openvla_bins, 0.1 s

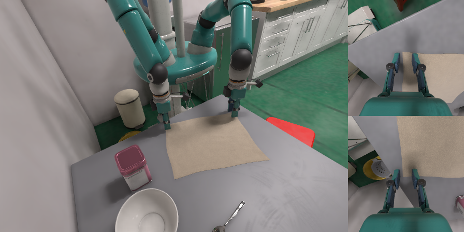R -32 32 719, 11 76 64, 18 62 -77, 30. L 260 -22 734, 10 76 64, 12 63 -77, 30. Camera 1229, -10 -76 -64

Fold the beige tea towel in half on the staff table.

129 129 128 128 128 128 63 129 129 128 128 128 128 64
